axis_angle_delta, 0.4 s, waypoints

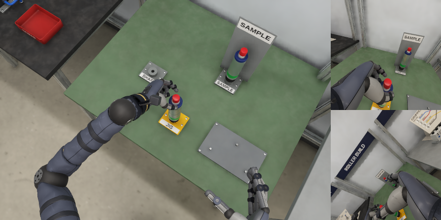R 455 131 457, 36 93 -10, 92 -38 -13, 96, tips 15 -12 123, 21 106 124, 4 106 125, -13 107 122, -28 104 102. L 589 416 250, 44 -53 -73, -77 -64 0, 30, tips 15 -16 124, 15 -77 125, 6 -44 74, -10 -41 66, -21 -39 59. Camera 321 209 1052, 25 24 -94, 68 -73 0

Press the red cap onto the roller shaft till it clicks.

right position: 0.0 0.0 0.0
left position: -1.8 2.1 1.0; gripper: 2.9; thumb: 0.0 0.1 0.0; index: 0.0 0.0 0.0; middle: 0.0 0.0 0.0; ring: 0.0 0.0 0.0; little: 0.0 0.0 0.1
